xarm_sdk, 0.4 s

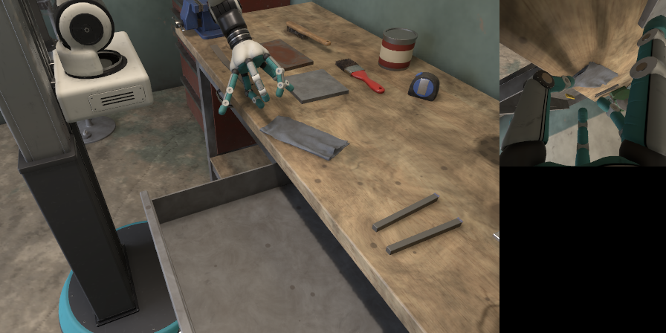R 433 -167 215, 13 -71 -69, 19 -67 72, 52, tips 0 -34 146, 111 -36 131, 20 28 147, -20 28 147, -112 -36 130. Camera 67 -951 702, 29 72 -63, 92 -39 -3
arm.set_servo_cartesian([433.0, -167.5, 214.7, 134.0, 2.7, 12.8])
arm.set_gripper_position(281)
arm.move_thumb(0.0, -34.4, 146.5)
arm.move_index(111.3, -36.1, 130.7)
arm.move_middle(19.8, 27.8, 146.8)
arm.move_ring(-19.8, 27.6, 146.6)
arm.move_little(-111.6, -36.1, 130.4)

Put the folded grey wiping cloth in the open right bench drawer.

arm.set_servo_cartesian([441.2, -183.2, 214.4, 148.1, 3.9, 22.9])
arm.set_gripper_position(282)
arm.move_index(112.8, -37.0, 129.2)
arm.move_middle(20.5, 27.6, 146.3)
arm.move_ring(-19.9, 27.9, 146.7)
arm.move_little(-113.3, -36.1, 128.7)
